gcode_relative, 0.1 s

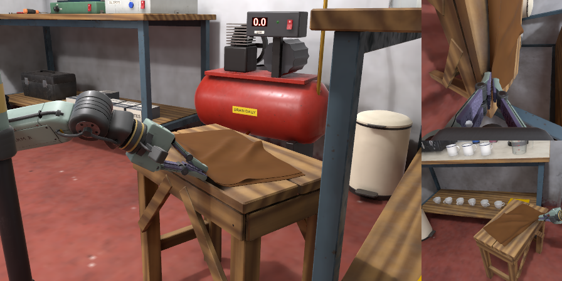R 266 -469 503, 19 -82 -55, 12 -53 84, 2. Camera -510 -348 808, 94 -18 -30, -19 -98 0

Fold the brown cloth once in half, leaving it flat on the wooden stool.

G91 G1 X-0.4 Y0.8 Z-0.6 A-0.8 B-0.3 C-0.1 S0.0
